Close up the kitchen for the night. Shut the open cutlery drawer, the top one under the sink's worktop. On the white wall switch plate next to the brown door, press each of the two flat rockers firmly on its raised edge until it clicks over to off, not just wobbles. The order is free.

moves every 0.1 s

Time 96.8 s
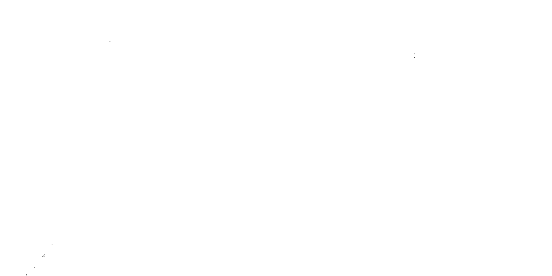C547 R516682384500600500410500544126t518426647i518574647m482574647r482426647e519638303 L452685456499600500590501456126t518574647i518426647m482426647r482574647e373648467

R500499499 L500499499
R499500499 L500500499
R499506499e499506500 L499506499e500506500
R500513500e499512500 L499513500e499514500
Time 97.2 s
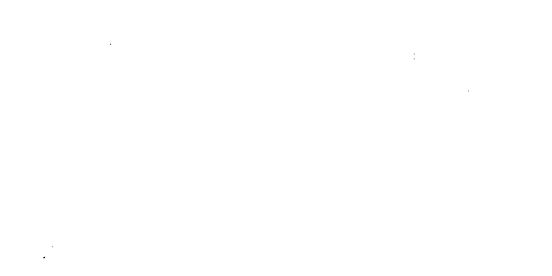C547 R516683384500600500410500544126t518426647i518574647m482574647r482426647e519639303 L452687456499600500590501456126t518574647i518426647m482426647r482574647e373650467

R500520500e499519500 L500520500e500520500
R500523499e500522499 L500523500e500522501
R500523499e501523499 L500523499e499522501
R499520499e500520500 L499520499e500520501
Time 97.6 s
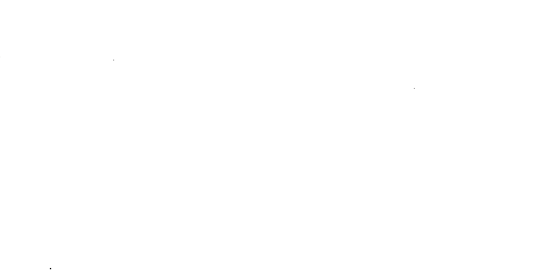C547 R516694384499600500410499544126t518426647i518574647m482574647r482426647e519649303 L452697456499600500590500456126t518574647i518426647m482426647r482574647e373659467

R499518499e500519500 L499517499e500519501
R499516499e500518500 L499516499e500518500
R500517500e500519500 L500517499e500518501
R500517499e500520501 L500517499e500519501
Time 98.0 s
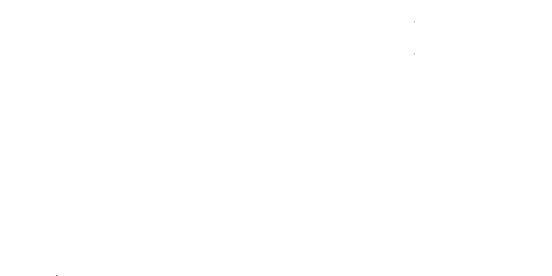C547 R516704384500600500410500544126t518426647i518574647m482574647r482426647e519657303 L452707456499600500590501456126t518574647i518426647m482426647r482574647e373667467

R499518499e500520500 L499518500e500519501
R499517499e500519500 L499517499e500519501
R499515499e500519500 L499516499e500518501
R500510499e499516501 L500510499e501515500
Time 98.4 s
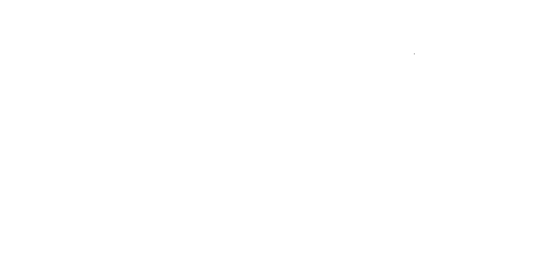C547 R516711384500600500410499544126t518426647i518574647m482574647r482426647e519666303 L452715456499600500590501456126t518574647i518426647m482426647r482574647e373675468

R500504499
hold
L499498499
hold
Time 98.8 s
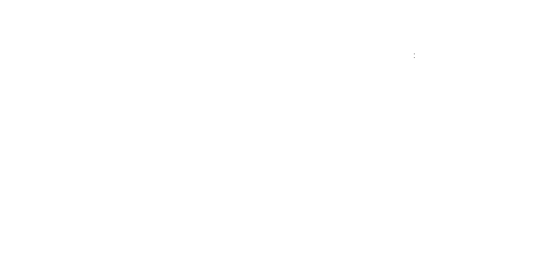C547 R516712383500600500410500544126t518426647i518574647m482574647r482426647e519668303 L452715456499600500590500456126t518574647i518426647m482426647r482574647e373677468

hold
Rt500501500
Rt500517507i500492504m500492504r500508504
Rt500550510i500474509m500474509r500526509
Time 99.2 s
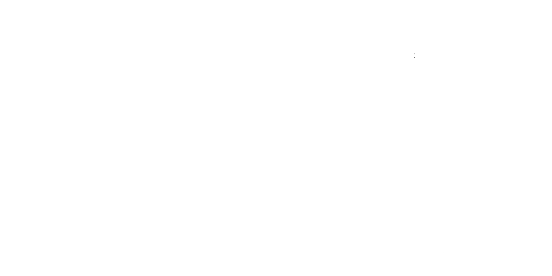C547 R516712384500600500410500544119t518435651i518571649m482571649r482429649e519668303 L452715456499600500590501456126t518574647i518426647m482426647r482574647e373677468

Rt500580502i500450510m500450510r500550510
Rt500594479i500450506m500450506r500550506
Rt500565476i500457501m500457501r500543501
hold
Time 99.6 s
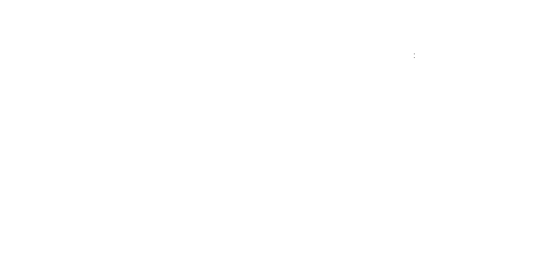C547 R516712384499600500410500544000t518521645i518531658m482522657r482478657e519668303 L452715456499600500590501456126t518574647i518426647m482426647r482574647e373677468

Rt500514491i500488499m500492499r500508499
Rt498510494i500479495m500495496r500505496
Rt491502498i500474484m500494486r500506486
Rt486488502i500475464m500495467r500505467
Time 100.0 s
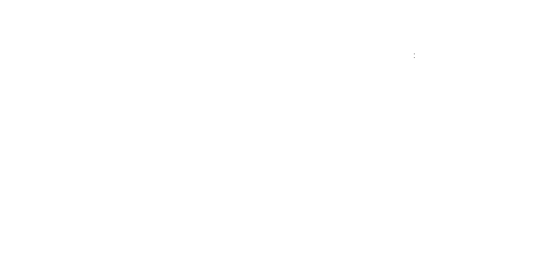C547 R516712384500600500410500544000t514521645i518527654m482506649r482494649e519668303 L452715456499600500590501456126t518574647i518426647m482426647r482574647e373677468

Rt485479503i500479454m500504458r500496458
Rt490482502i500486459m500505465r500495465
Rt498491501i500501479m500503483r500497483
Rt498496499i500504494m500504497r500496497
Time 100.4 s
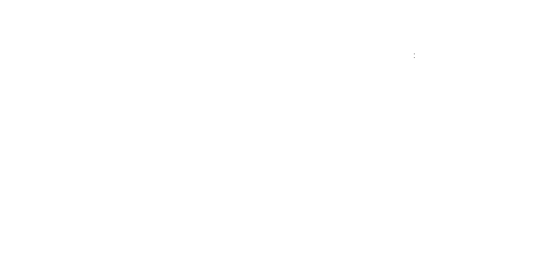C547 R516712384500600500410500544000t502502647i518509610m482510611r482490611e519668303 L452715456499600500590501456126t518574647i518426647m482426647r482574647e373677468

Ri500502498m500502497r500498497
Ri500501499
R501498501501501498500m500500497r500500497
R503497503502502496500
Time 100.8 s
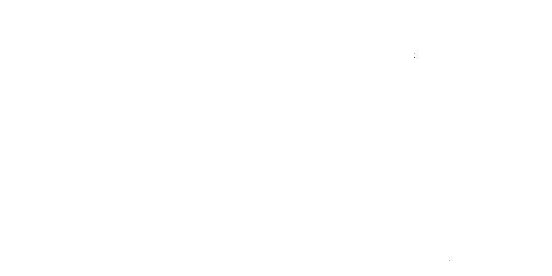C547 R517712384501600501411501545000t500500646i518511608m482511608r482489608e519668303 L452715456499600500590501456126t518574647i518426647m482426647r482574647e373677468

R505496505502502494500
R508496506503503493500
R510497507504504491500
R512497508505505489500
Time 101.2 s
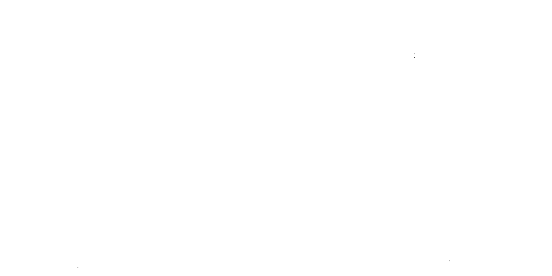C547 R520711387512599505413508549000t500500646i518511609m482511608r482489608e518665303 L452715456499600500590501456126t518574647i518426647m482426647r482574647e373677468

R514496510506505487500
R516495512507505486500
R517496513507506486500
R517498512506506486500
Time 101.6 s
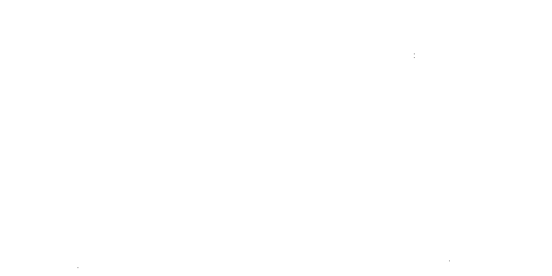C547 R529710393534593513422521559000t500500646i518511609m482511608r482489608e517662304 L452715456499600500590501456126t518574647i518426647m482426647r482574647e373677468

R518498512506506485500
R517497513507506485500
R515496513507506486500
R515496514506507485500
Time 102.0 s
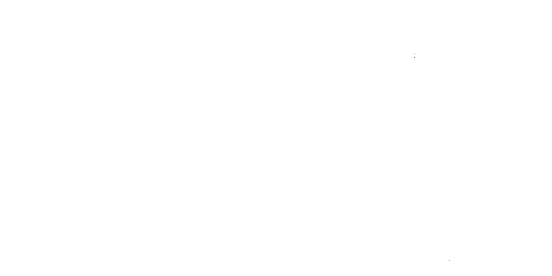C547 R536709398552584516432530567000t500500646i518511609m482511608r482489608e516657308 L452715456499600500590501456126t518574647i518426647m482426647r482574647e373677468

R516497514506506485500
R515498513507505486500
R516498513507506486500
R516498513506506486500
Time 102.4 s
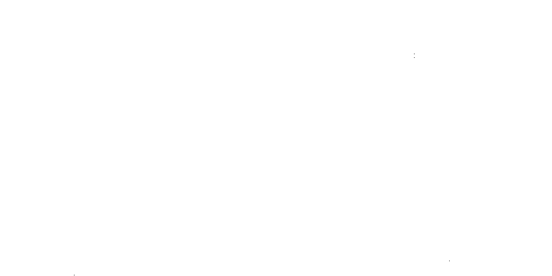C547 R544708405571569517446536576000t500500646i518511609m482511608r482489608e515651315 L452715456499600500590501456126t518574647i518426647m482426647r482574647e373677468

R516497514506506485500
R516497514507506485500
R517498513507506486500
R517498512506506486500
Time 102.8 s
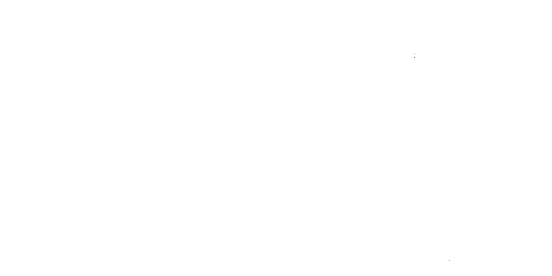C547 R553707412587548515464539585000t500500646i518511609m482511608r482489608e515647327 L452715456499600500590501456126t518574647i518426647m482426647r482574647e373677468

R517497513506506486500
R517496513506505486500
R516496512506505487500
R515496510506505488500
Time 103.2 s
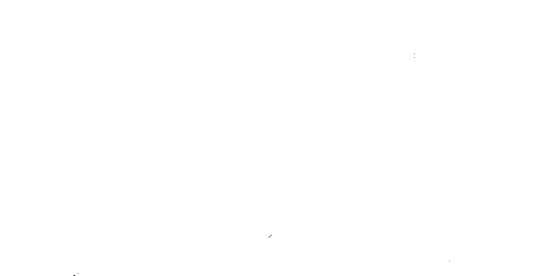C547 R561706418595528510479537591000t500500646i518511609m482511608r482489608e515646341 L452715456499600500590501456126t518574647i518426647m482426647r482574647e373677468

R512497508504504489500e503508521
R509497507503503491500
R506497505503502494500e505510510
R503497503503501495500
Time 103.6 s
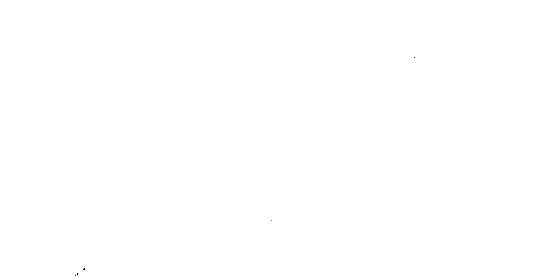C547 R565705421598516507488534593000t500500646i518511609m482511608r482489608e517649349 L452715456499600500590500456126t518574647i518426647m482426647r482574647e373678468

R501498500501501497500e503506503
R499498500
hold
hold
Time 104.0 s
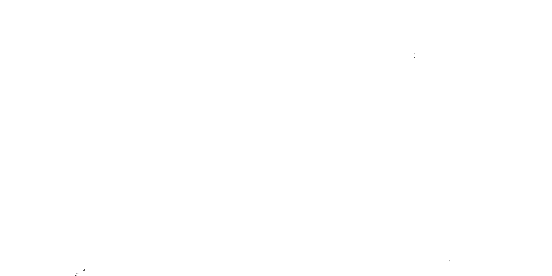C547 R565705421599514507489534593000t500500646i518511609m482511608r482489608e517651350 L452715456499600500590501456126t518574647i518426647m482426647r482574647e373678468

hold
hold
R500497499
R500496498
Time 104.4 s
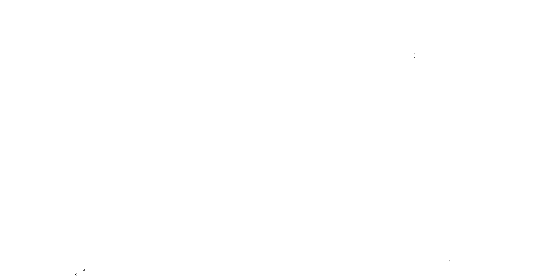C547 R565705421599514507489534593000t500500646i518511609m482511608r482489608e517651349 L452715456499600500590501456126t518574647i518426647m482426647r482574647e373678468

hold
R499497498
hold
hold
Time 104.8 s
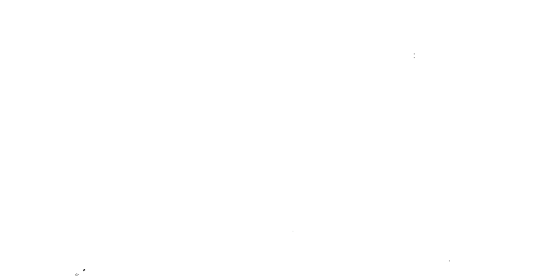C547 R565704421599514507489534593000t500500646i518511609m482511608r482489608e517651349 L452715456499600500590501456126t518574647i518426647m482426647r482574647e373678468

R503500501
R507501504
R511501505
R513501505
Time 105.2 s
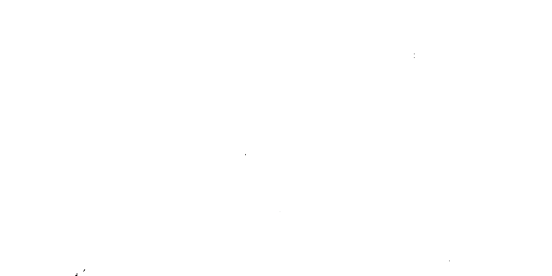C547 R569705423599514507489534593000t500500646i518511609m482511608r482489608e518652350 L452715456499600500590500456126t518574647i518426647m482426647r482574647e373678468

R514501505
R513500506
R512499505
R511499504
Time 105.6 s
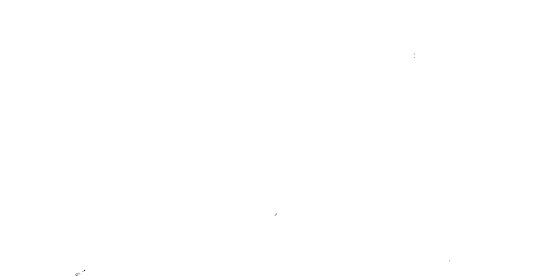C547 R575706425599514507489534593000t500500646i518511609m482511608r482489608e518653352 L452715456499600500590500456126t518574647i518426647m482426647r482574647e373678468

R510498502
R507497502
R505498502
R504499502
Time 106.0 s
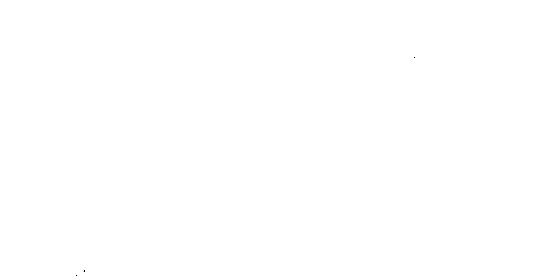C547 R578706427599514507489534593000t500500646i518511609m482511608r482489608e518654353 L452715456499600500590500456126t518574647i518426647m482426647r482574647e373678468

R505499501
R505498501
R504498500
R504498501t500500501
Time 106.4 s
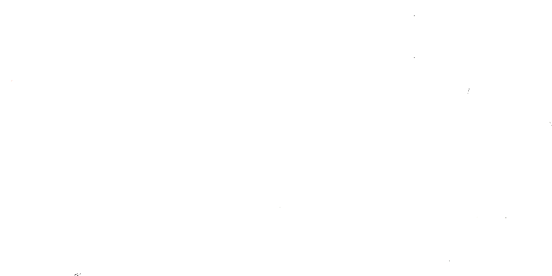C547 R579706427599514507489534593000t500500646i518511609m482511608r482489608e519654354 L451715456500600500590500456126t518574647i518426647m482426647r482574647e373678468

hold
hold
hold
R501499499
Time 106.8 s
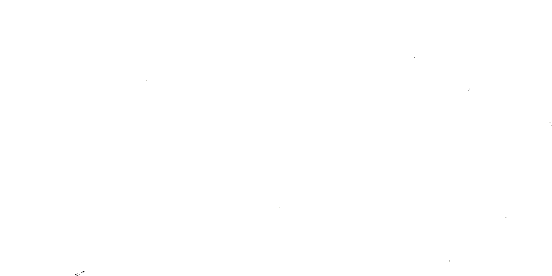C547 R579706427599514507489534593000t500500647i518511609m482511608r482489608e519654354 L451715456500600500590500456126t518574647i518426647m482426647r482574647e373678468

R496499497
R492499495
R489497492
R491497489
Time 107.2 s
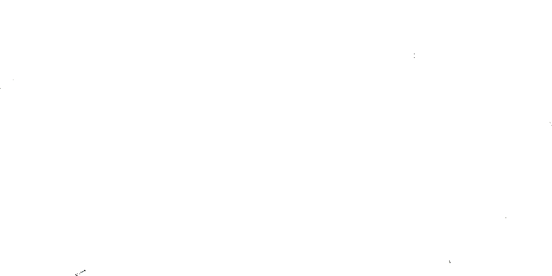C547 R576706426599514507489534593000t500500647i518511609m482511608r482489608e519654352 L452715456499600500590501456126t518574647i518426647m482426647r482574647e373678468

R496497486
R502499487
R506499489
R507498493
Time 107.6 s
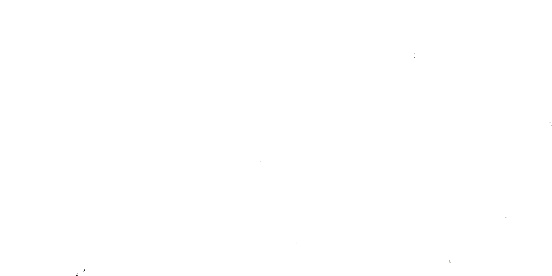C547 R577706420599514507489534593000t500500647i518511609m482511608r482489608e519654347 L452715456499600500590501456126t518574647i518426647m482426647r482574647e373678468

R507498496
R506498499
R505498501
R504498501
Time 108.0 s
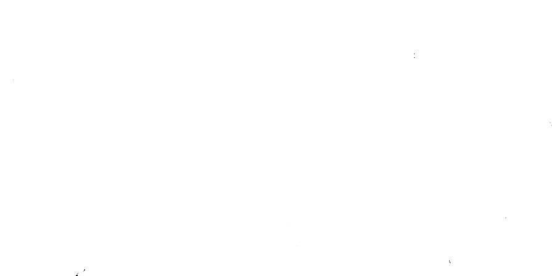C547 R580706420599514507489534593000t500500647i518511609m482511608r482489608e520654346 L452715456499600500590501456126t518574647i518426647m482426647r482574647e373678468

R504498501
R504498500
R504498500
R503498500
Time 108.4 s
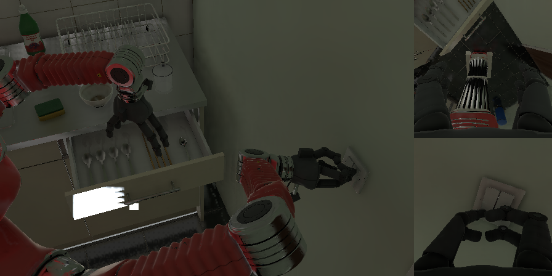C547 R581706421599514507489534593000t500500647i518511609m482511608r482489608e520655347 L451715456499600500590500456126t518574647i518426647m482426647r482574647e373678468

R504498500
hold
R504498501
R504498501t500499500
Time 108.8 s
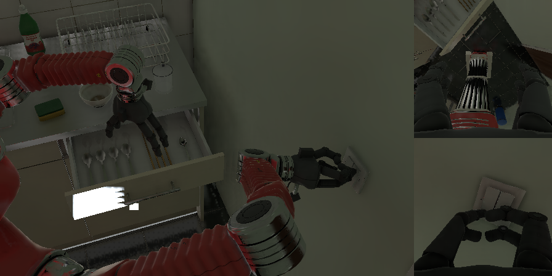C547 R581706421599514507489534593000t500501647i518511609m482511608r482489608e520655347 L451715456500600500590500456126t518574647i518426647m482426647r482574647e373678468

hold
R503498500
R498499498
R490499496
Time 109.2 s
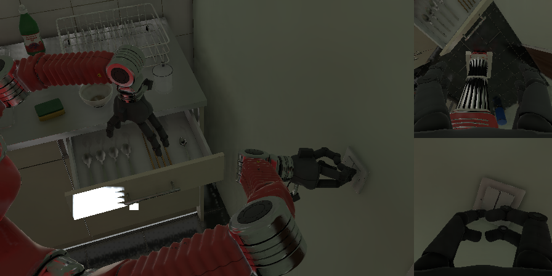C547 R581706421599514507489534593000t500500647i518511609m482511608r482489608e520655346 L452715456499600500590500456126t518574647i518426647m482426647r482574647e373678468

R480499493
R473497491
R471497490
R472498490
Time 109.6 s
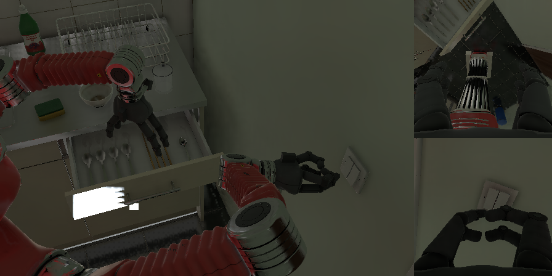C547 R569706417599514507488534593000t500500647i518511609m482511608r482489608e519653345 L451715456499600500590501456126t518574647i518426647m482426647r482574647e373678468

R472499490
R470499489
R470499490
R472499491
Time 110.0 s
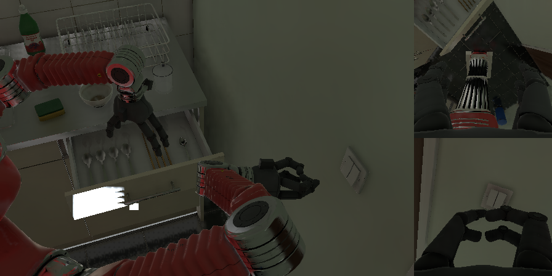C547 R558707413599514507488534593000t500500647i518511609m482511608r482489608e518651344 L452715456499600500590501456126t518574647i518426647m482426647r482574647e373678468

R478498493
R484497494
R492498496
R497498498
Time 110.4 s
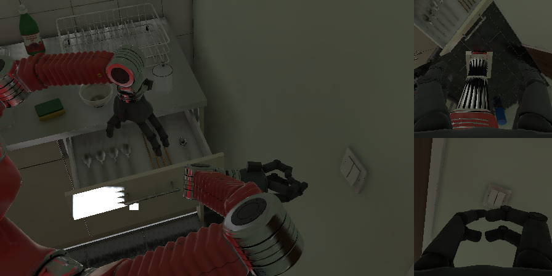C547 R551706411599514507489534593000t500500647i518511609m482511608r482489608e518650345 L452715456499600500590501456126t518574647i518426647m482426647r482574647e373678468

hold
hold
L497503499501500500500t500498500i500502500m500502500r500498500e497498501
L494509498502501501500t500495500i500505500m500505500r500495500e494496502
L492515497503501502500t500495500i500505500m500505500r500495500e492496503
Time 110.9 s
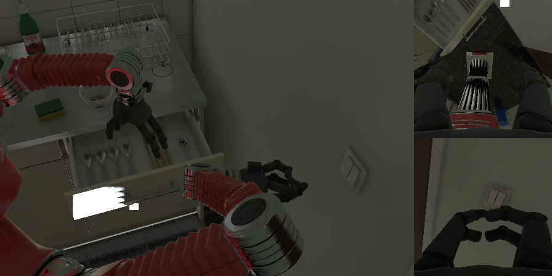C547 R551706411599514507489534593000t500500647i518511609m482511608r482489608e518650345 L451717456499600501590501456126t518573647i518427647m482427647r482573647e372677468

L491519497504501502500t500496500i500505500m500505500r500495500
L490525497505502502500t500497500i500504500m500504500r500496500
L488529498506503502500t500497500i500504500m500504500r500495500
L486534497507503503500t500497500i500504500m500504500r500496500
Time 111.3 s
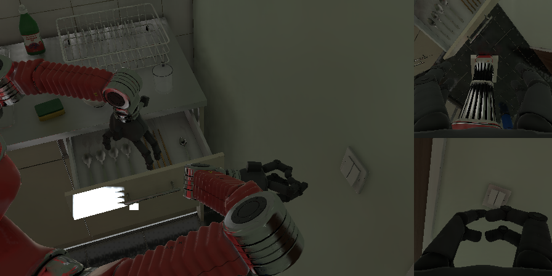C547 R551706411599514507489534593000t500500647i518511609m482511608r482489608e518650345 L446729455496599509588508453116t518566647i518435647m482435647r482565647e369679470

L484538496508503504500t500497500i500504500m500504500r500496500
L483542496509503504500t500497500i500504500m500504500r500496500
L482543498509504504500t500497500i500504500m500504500r500496500
L483542498509504504500t500497500i500504500m500504500r500496500
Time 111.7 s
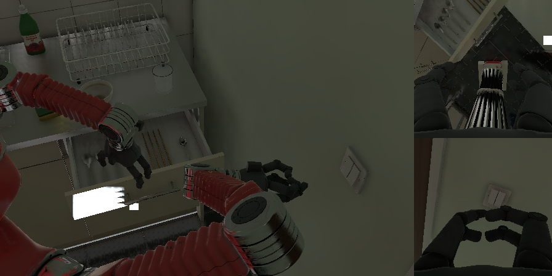C547 R551706411599514507489534593000t500500647i518511609m482511608r482489608e518650345 L439748454490597522585520450107t518562647i518439647m482439647r482560647e368686472

L484541497509503504500t500497500i500504500m500504500r500496500
L484541497509503504500t500497500i500504500m500504500r500496500
L484540498509504504500t500497500i500504500m500504500r500496500
L483539497509504504500t500497500i500504500m500504500r500496500
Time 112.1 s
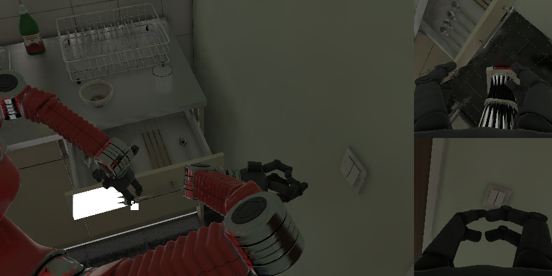C547 R551706411599514507489534593000t500500647i518511609m482511608r482489608e518650345 L433764454486593534581530450099t518559647i518443647m482443647r482556647e369693472

L484536496509504504500t500496500i500504500m500504500r500496500
L486533498510504504500t500496500i500504500m500504500r500496500
L486533500510503504500t500496500i500504500m500504500r500495500
L486532501509503504500t500497500i500505500m500505500r500495500
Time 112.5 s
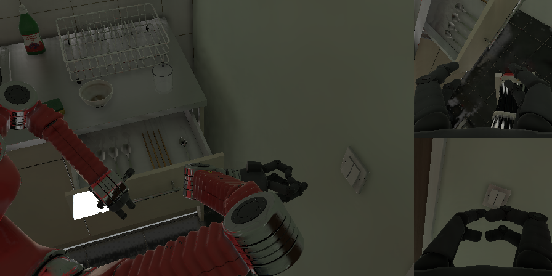C547 R551706411599514507489534593000t500500647i518511609m482511608r482489608e518650345 L425782454483585550575544451089t518554647i518449647m482449647r482551647e373700470

L485532502509504504500t500497500i500505500m500505500r500495500
L486529503509504504500t500496500i500505500m500505500r500495500
L487527503509503504500t500496500i500505500m500505500r500495500
L487527503509504504500t500496500i500505500m500505500r500495500
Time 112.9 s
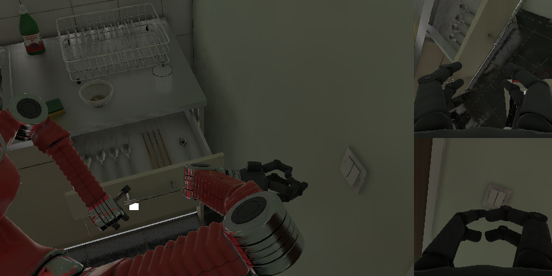C547 R551706411599514507489534593000t500500647i518511609m482511608r482489608e518650345 L419796456480576561569555454079t518549647i518454647m482454647r482545647e377708466

L488526504509504504500t500496500i500505500m500505500r500495500
L488526505510504504500t500496500i500505500m500505500r500495500
L489525505510504504500t500496500i500505500m500505500r500495500
L489523506509503504500t500496500i500505500m500505500r500495500e505524490
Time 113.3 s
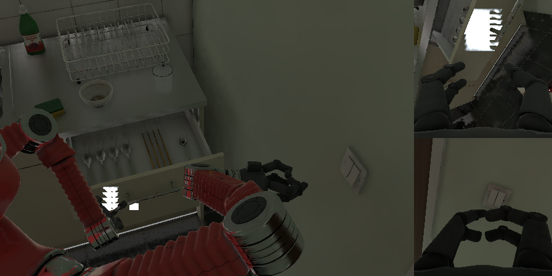C547 R551706411599514507489534593000t500500647i518511609m482511608r482489608e518650345 L414808458480565573563566458069t518545647i518460647m482460647r482540647e382717462

L490522506509503504500t500495500i500505500m500505500r500495500
L489520507509504504500t500495500i500505500m500505500r500495500
L490518507509504504500t500495500i500505500m500505500r500495500
L490517508509504504500t500495500i500505500m500505500r500495500
